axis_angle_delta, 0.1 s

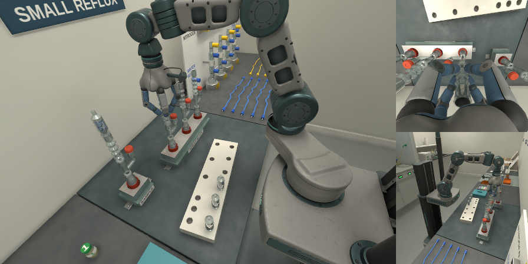R 558 -16 259, 0 0 -100, 70 71 0, 21, tips 0 -19 158, 20 0 158, 0 20 158, -20 0 157. Base. Camera 193 390 604, 38 -65 -66, -89 -45 -7

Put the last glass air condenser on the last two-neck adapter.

position: 0.0 0.1 -0.6; gripper: 0.6; thumb: 0.0 1.1 -0.5; index: -1.6 0.0 -0.8; middle: 0.1 -1.7 -0.8; ring: 1.4 0.0 -0.7
base: 0.0 0.0 0.0
